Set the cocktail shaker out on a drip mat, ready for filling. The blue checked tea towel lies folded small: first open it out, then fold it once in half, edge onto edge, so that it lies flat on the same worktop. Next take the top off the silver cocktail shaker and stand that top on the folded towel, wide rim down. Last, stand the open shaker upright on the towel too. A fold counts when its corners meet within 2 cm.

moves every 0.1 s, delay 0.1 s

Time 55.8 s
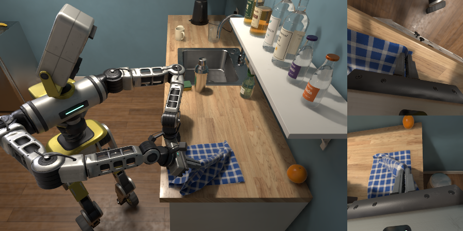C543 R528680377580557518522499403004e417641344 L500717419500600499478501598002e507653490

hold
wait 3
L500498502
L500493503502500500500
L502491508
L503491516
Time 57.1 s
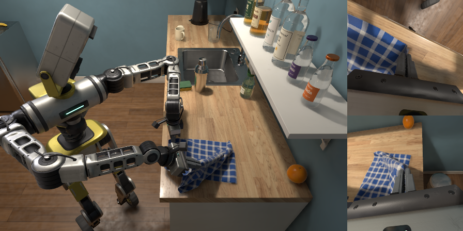C543 R529680377580557518522499403004e417641344 L505711441500600500481500598002e498649511

L509496542501503500500
L509496542500503500500
L509496541500502500500
L508497535501502500500
L506499529501502500500
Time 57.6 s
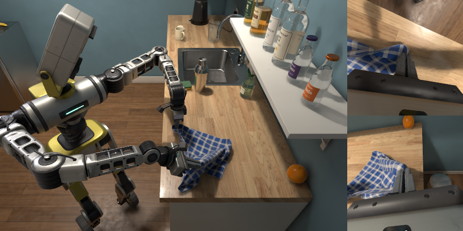C543 R529680377580558518522499403004e417641344 L509709462500600501486499599002e483645527

L505500525501502500500e482500515
L505500524500502500500
L505500524500502500500
L504502525
L504502525501502500500
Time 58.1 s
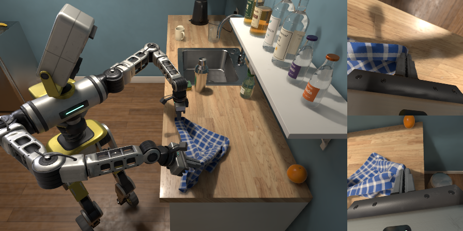C543 R529680377580558518522499403003e417641344 L512710475500600501489499599002e473645533

L505501523501502500500
L505500523500502500500
L505500523500502500500
L504501524
L504501523501501500500
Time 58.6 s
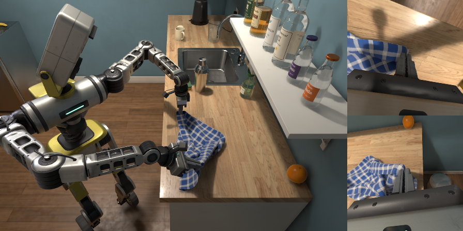C543 R529680377580558518522499403003e417641344 L514710486500600501492499600002e465643537

L504501522500502500500e489501504
L504501520500502500500e488502505
L502500512
hold
hold
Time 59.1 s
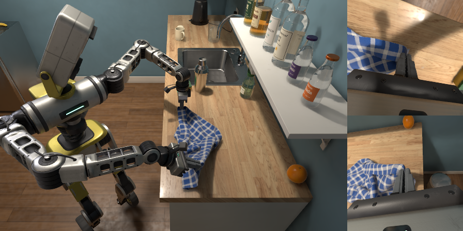C543 R529680377580558518522499403003e417641344 L515710494500600501495499600002e461643539

hold
hold
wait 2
R500500492500502500490 L502501512500503500500
R500500483500505500500 L503502524500505500500
R500499476500507500500 L503502532500506500500
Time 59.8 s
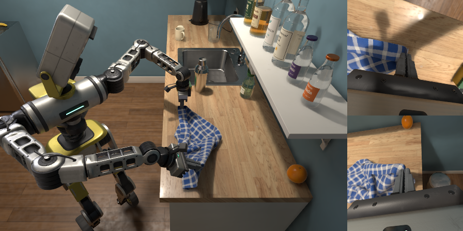C543 R529680374580558515519499402002e416641344 L516710499500600501498499600002e458643539

R500499475500507500500 L504502533500507500500
R500500477500507500500 L504502531500506500500
R500500481500506500500 L503501526500505500500
R500500489 L502500515501503500500
L501500505
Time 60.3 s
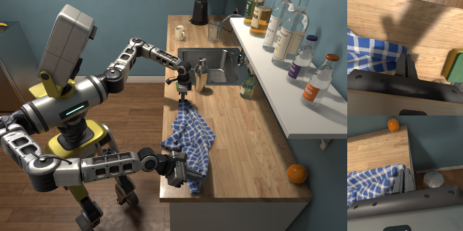C543 R529680363582557507509499400002e414640342 L518711513500600501508499600002e453642541

hold
R500500500
hold
L500500500
hold
L500501500499500500528
L500503500
L500503500500500500540
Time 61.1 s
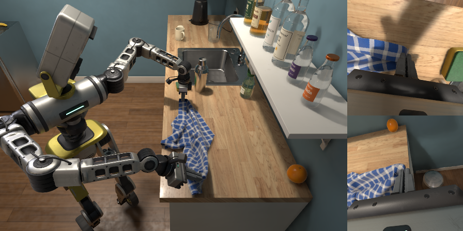C543 R529680363581558507509500400002e414640342 L518712513500600500508500600031e453642541

L500499500500500500520e501504500
L500492499
L500482498
L499475494500500500519
L498473488
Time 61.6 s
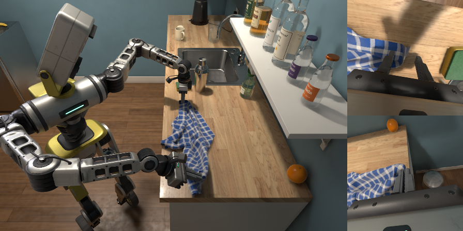C543 R529680363581558507509499400002e414640342 L518705511500600500508500600070e453642541

L495475480
L491484466500499500500
L487493455500498500500e514503496
L484499450500498500500e519504494
L483501449500498500500e522502493
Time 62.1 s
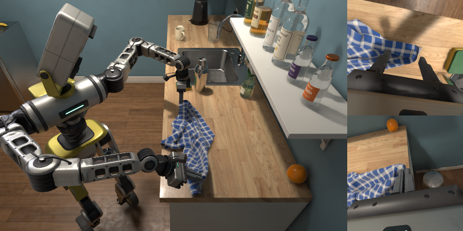C543 R529680363581558507509500400002e414640342 L513698495500600501506499600070e458642540

L483501449500498501500e528501490
L483502449500498501500e532505488
L484501449499498500500
L484501449499498500500
L484502449500498500500
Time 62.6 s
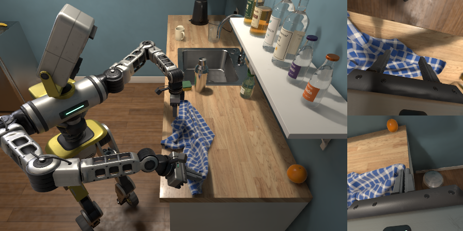C543 R529680363582558507509499400002e414640342 L504699466500600501502499600070e476644531

L485503450500498500500
L488504454499498500500
L491505460
L495507465
L498508468
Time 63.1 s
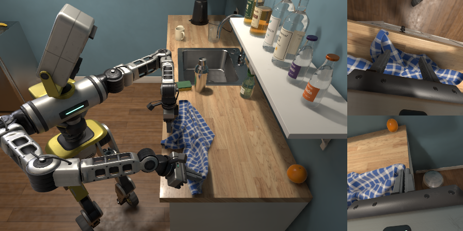C543 R529680363581558507509499400002e414640342 L498701444500600501500499600070e495648514

L499509471
L500508476
L500505486
hold
hold
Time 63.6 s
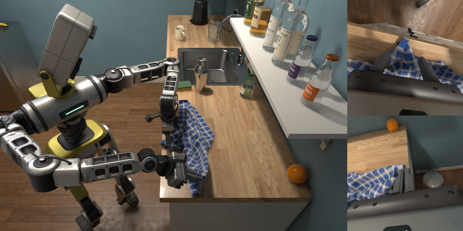C543 R529680363581558507509499400002e414640342 L498704432500600501500499600070e501651504

hold
L495506499500500500496
L489512497
L488515497
L491516498
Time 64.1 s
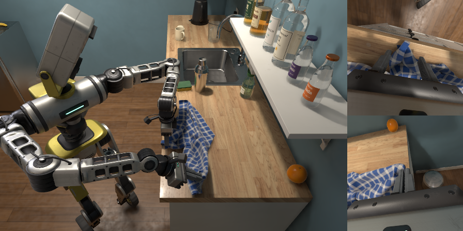C543 R529680363581558507509500400002e414640342 L495707432500600501499499600066e502652503

L495516499
L498515500
L500514500
L500513501500500500475
L500508501
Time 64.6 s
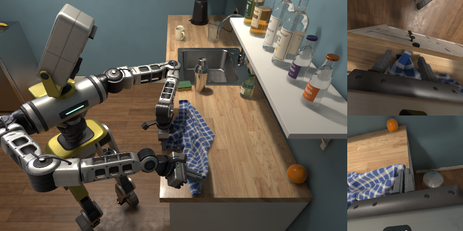C543 R529680363581558507509500400002e414640342 L493716431500600501500499600066e502654502

hold
L500500500500500500497
hold
hold
L500500500500500500490
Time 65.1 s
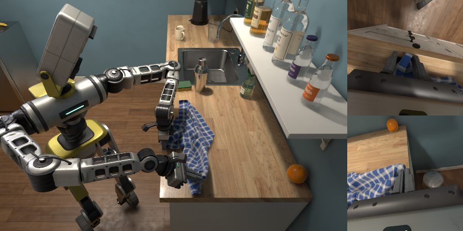C543 R529680363581558507509500400002e414640342 L493717432500600501500499600038e502655502

L500500500500500500490
L500500500500500500490
hold
hold
hold
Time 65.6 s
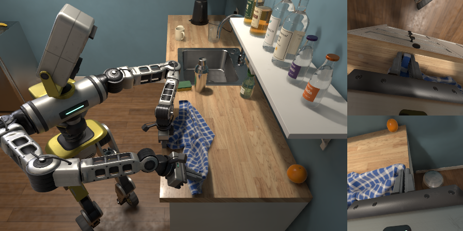C543 R529680363581558507509500400002e414640342 L493717432500600501500499600018e502655502

L500500500500500500491
L500500500500500500491
L500500500500500500494
L500500500500500500494
L500500500500500500494
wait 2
R494493502500500501500 L500489509501503499500
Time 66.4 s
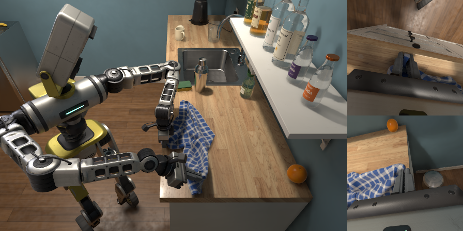C543 R529680363581558507509500400002e414640342 L493717432500600501500499600012e502655502

R488485504499499502500 L500477519502507498500
R482477505498498502500 L500465528502511497500
R478475507498498503500 L500460534503513496500
R477474507498498503500 L500457536503513496500
R477473508498497503500 L500457536504513496500
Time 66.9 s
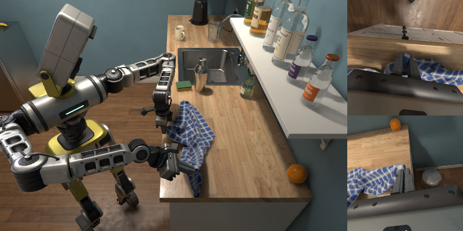C543 R518668366579561508512497401002e408631337 L493697448507600504520495598012e493647516

R477473508498497504500e485477495 L500457537504514496500
R477473507498497504500 L500457537504514496500e474497526
R477473508498498503500 L500456537504513496500e474502522
R478473507498498503500 L500457535504513497500e475501519
R478474507498497504500 L501457535504513497500e474496518
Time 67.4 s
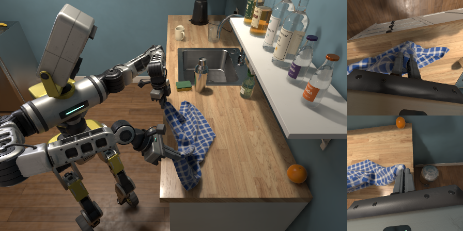C543 R507655370575566509517494402002e400620335 L493676465515599507541487590012e479645530

R478474507498497504500 L501458535503513496500e466485519
R478473507497498503500 L499457535503514496500e459476519
R478471507497497503500 L498456534504514496500e456473517
R480471506498495502500 L498456532503513493500e454479515
R481471506498493501500 L498456530501513490500e455485510
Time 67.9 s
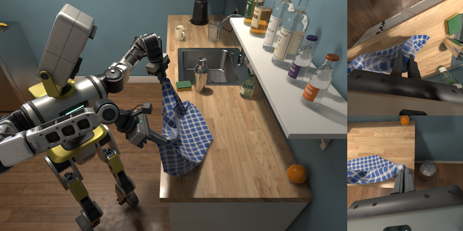C543 R495640374570570510523491403002e393612335 L493653483526596507560478577012e457635539

R482469506498492500500 L497456528500513489500e454490509
R483467506497491500500 L496457527499513488500e451492506
R484467505497490500500 L495457526499514486500e458497503
R484467505498490499500 L494456525500514486500e476504502
R485467505498490499500 L494456525500513486500e490506501
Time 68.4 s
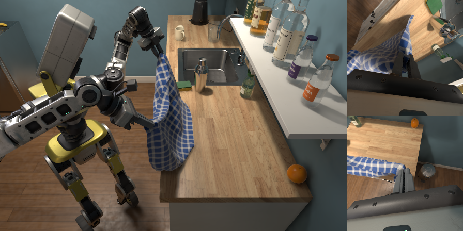C543 R486623377568571519539487409002e388608334 L490629498548588497571464560012e437633542

R485468505497490499500 L494456525499513487500e490504501
R484467506497490499500 L493456525499513487500e488499500
R484467505498490499500 L493457524499513487500e489496499
R487472504498491500500 L494462521499511488500e493496499
R490479504498493500500 L496470516500508491500e497495499
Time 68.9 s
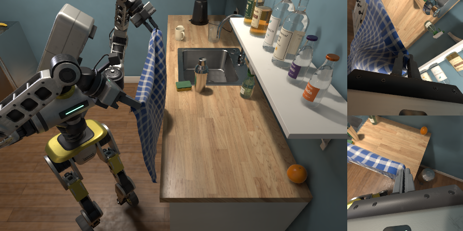C543 R478606379565571528554482418002e386604336 L486607510564574481573448544012e432632541

R494488503499496500500 L498483509500504495500e498496499
L499494503500502498500e499500500
Le499501500
L501501500
hold
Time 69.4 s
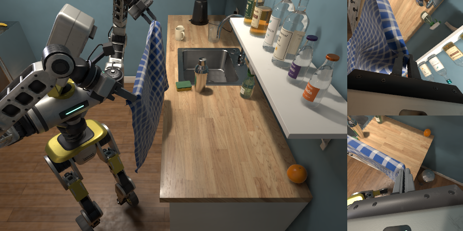C543 R476603380564571530557482420002e386603337 L486602513567571479572444541012e431631541

hold
hold
hold
hold
hold
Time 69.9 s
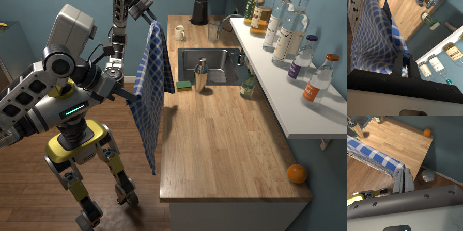C543 R476603380564571530557482420002e386603337 L486602513567571479572444541012e431631541

hold
hold
hold
hold
hold
